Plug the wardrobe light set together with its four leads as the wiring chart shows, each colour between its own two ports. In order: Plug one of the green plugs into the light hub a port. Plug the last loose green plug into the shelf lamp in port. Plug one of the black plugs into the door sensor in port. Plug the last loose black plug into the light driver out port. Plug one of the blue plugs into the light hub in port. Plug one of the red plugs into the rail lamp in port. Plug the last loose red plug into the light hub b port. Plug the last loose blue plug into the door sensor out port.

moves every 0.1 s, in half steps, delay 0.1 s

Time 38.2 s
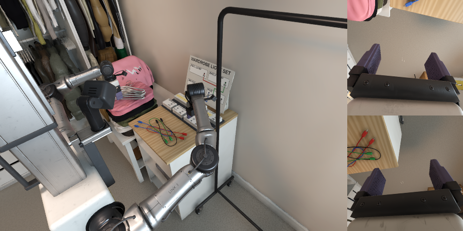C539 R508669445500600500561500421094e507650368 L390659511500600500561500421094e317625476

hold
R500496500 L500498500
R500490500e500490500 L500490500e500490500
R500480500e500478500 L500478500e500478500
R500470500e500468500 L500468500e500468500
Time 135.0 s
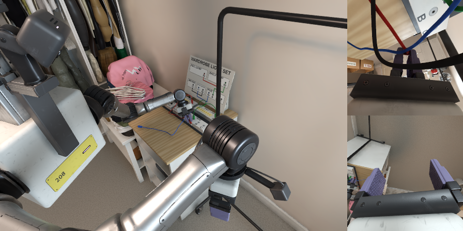C539 R514613313499600500460500408094e446594277 L499709492527589463596471500012e408675486

L509490514532522494500
L509490512530520495500
L511490511532520494500
L511490511531520492500
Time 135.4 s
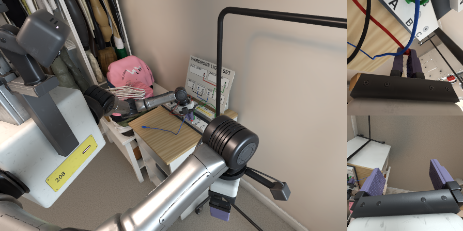C539 R514613313499600500460500408094e446594277 L502706495526595481593470478012e409671490

L511490511529522493500
L511490511530522495500
L513488512532520494500
L512488510532520494500
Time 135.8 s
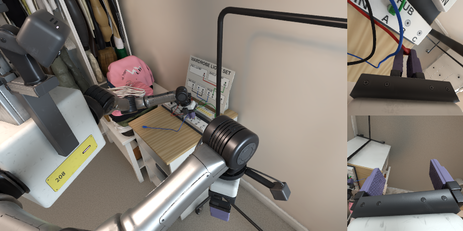C539 R514613313499600500460500408094e446594277 L504704497529596498586473457012e409667493

L511490511532522494500
L512488510531522492500
L512488510529520493500
L512490510530520495500
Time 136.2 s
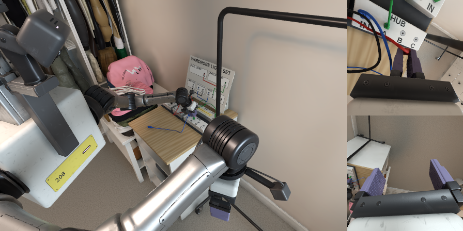C539 R514613313499600500460500408094e446594277 L507702500535592516576482438012e409663496

L514498510530520495500
L515514511529520493500
L515526511528518494500
L512530510520514497500
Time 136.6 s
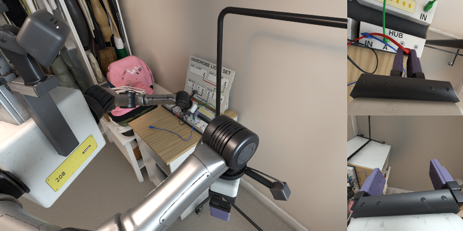C539 R514613313499600500460500408094e446594277 L510703502542586530565494425012e409661498

L511526506514510497500
L506514504
hold
L500500500
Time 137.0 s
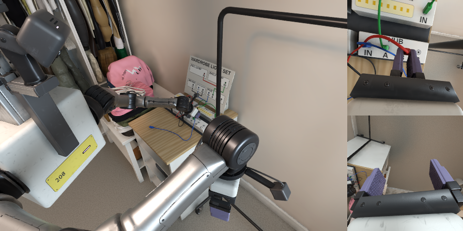C539 R514613313499600500460500408094e446594277 L512707503546582535561500421012e410662497

hold
hold
hold
L507502491
L514508482
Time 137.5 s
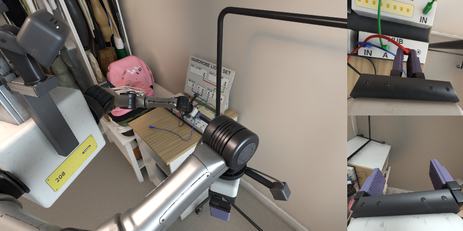C539 R514613313499600500460500408094e446594277 L512707503545582535561500421012e410662497

L511518485e514504497
L505528496
L499532503
L500530500
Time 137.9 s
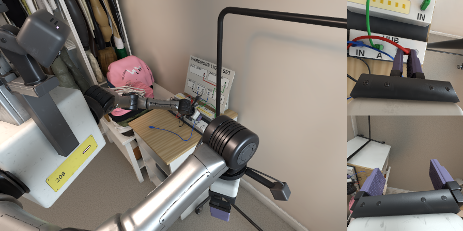C539 R514613313499600500460500408094e446594277 L514712501545582535561500421012e412663496

L499522498
L498512501
L494504507
L491502510
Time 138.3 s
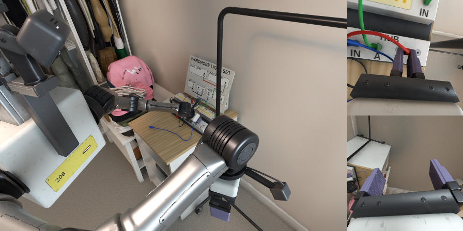C539 R514613313499600500460500408094e446594277 L513716501545582534561500421012e412665495

L490500512
L489500511
L492500507
L497502503
